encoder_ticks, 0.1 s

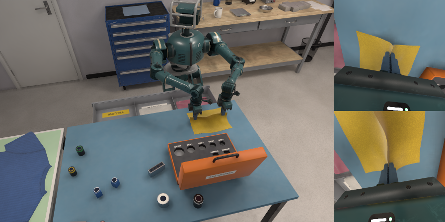R joints 96 15 -99 58 -81 86 -46, 591 -106 849, 1 1 -100, 100 -4 0, 2. L joints 89 9 -85 50 86 -94 -52, 599 79 849, 0 0 -100, 100 -4 0, 2. Torso joints 267. Base. Camera 1533 -485 1857, -71 15 -69, 23 97 -3
3139,2222,923,2704,1124,3032,1528,2,3064,2153,1084,2618,3028,983,1460,2,267,0,0,2048

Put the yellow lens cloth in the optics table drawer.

3157,2223,930,2704,1132,3052,1526,1,3084,2150,1085,2612,3040,968,1458,1,267,0,0,2048
